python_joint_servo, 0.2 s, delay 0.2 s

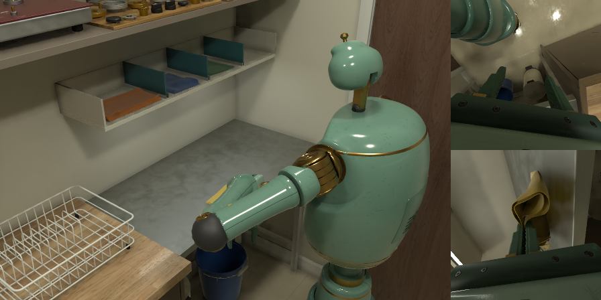R joints 34 17 -79 97 -13 -90 25, 488 -30 937, 96 0 -30, -30 0 -96, 3. L joints 63 68 -88 141 93 -100 71, 268 252 968, 0 0 -100, 57 82 0, 70. Torso joints 419. Base. Camera -391 1174 1919, 54 -69 -48, -79 -61 -1
right.servo_j([0.596, 0.292, -1.382, 1.694, -0.232, -1.573, 0.435])
right.gripper.move(0.003)
left.servo_j([1.100, 1.182, -1.533, 2.461, 1.621, -1.738, 1.236])
left.gripper.move(0.070)
torso.move(0.419)
base.move(0.000, 0.000, 0.000)

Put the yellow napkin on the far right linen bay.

right.servo_j([0.628, 0.301, -1.329, 1.765, -0.168, -1.595, 0.359])
right.gripper.move(0.000)
